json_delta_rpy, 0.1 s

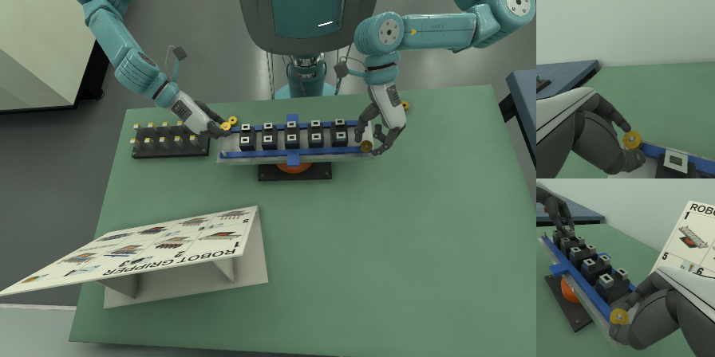R 486 -224 114, -22 44 -87, 89 46 0, 10, tips 14 30 124, 15 65 125, 7 43 67. L 553 123 115, 29 -31 -91, -73 -69 0, 19, tips 15 -23 124, 15 -71 126, 6 -43 74. Base. Camera 850 -27 678, -36 -13 -92, -2 99 -13

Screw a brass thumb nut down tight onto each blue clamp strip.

{"right": {"grip": 0.00, "middle": {"middle_x": 0.0, "middle_y": 0.0, "middle_z": -1.0}}, "left": {"position": {"x": -0.1, "y": -0.3, "z": 0.2}, "rotation": {"roll": -0.5, "pitch": -0.7, "yaw": 1.9}, "grip": 0.13, "thumb": {"thumb_x": -0.5, "thumb_y": -1.4, "thumb_z": 0.0}, "index": {"index_x": 0.1, "index_y": 3.2, "index_z": 0.1}}}
